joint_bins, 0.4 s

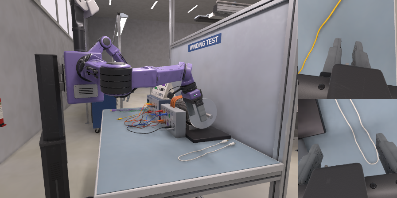R joints 151 100 30 114 -81 -94 65, 469 -474 167, 33 -10 -94, -30 -95 0, 94. L joints 143 10 -4 106 11 -63 -117, 427 301 143, -29 -6 -95, -74 64 19, 22. Torso joints 768. Base. Camera -82 -1010 351, 48 86 -14, 87 -49 -1

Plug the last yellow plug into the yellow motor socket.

128 128 128 128 128 128 128 255 127 121 141 120 159 86 70 60 128 128 128 128
